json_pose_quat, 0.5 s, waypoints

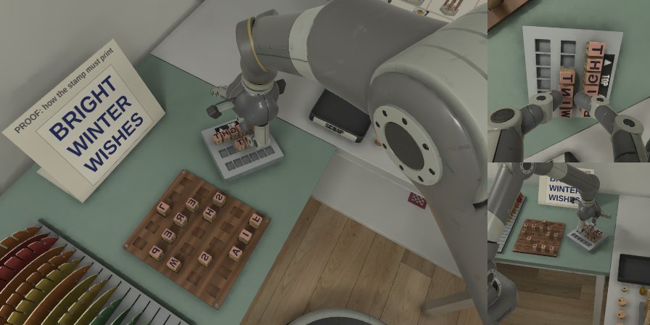R 690 -10 70, 7 0 -100, 99 -8 7, 14, tips 0 -20 176, 30 124 157, 0 17 178, -30 125 157. Camera 310 263 749, 40 -28 -87, -51 -86 5
{"arm": {"position": [0.690, -0.010, 0.070], "rotation": [0.024, 0.735, 0.677, 0.025], "gripper": 0.014, "thumb": [0.000, -0.020, 0.176], "index": [0.030, 0.124, 0.157], "middle": [0.000, 0.017, 0.178], "ring": [-0.030, 0.125, 0.157]}}

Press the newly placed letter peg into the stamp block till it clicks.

{"arm": {"gripper": 0.000, "thumb": [0.000, -0.011, 0.176], "index": [0.030, 0.124, 0.156], "middle": [0.000, 0.007, 0.178]}}
